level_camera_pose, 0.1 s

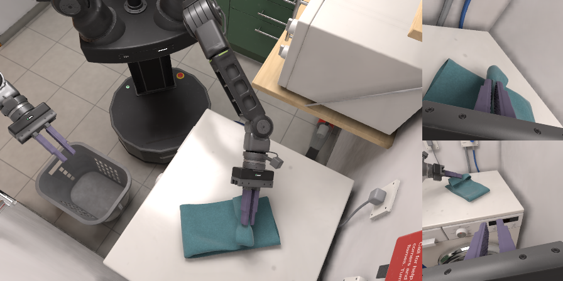R -386 797 347, 68 47 -56, -56 -16 -81, 18. L 113 886 189, -11 44 -89, -90 -42 -10, 9. Camera 1810, 1 90 44, 100 -1 0
R404699337568547444444484419018 L528722297489544411410458490009

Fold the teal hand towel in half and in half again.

L529723298489544411410457490005
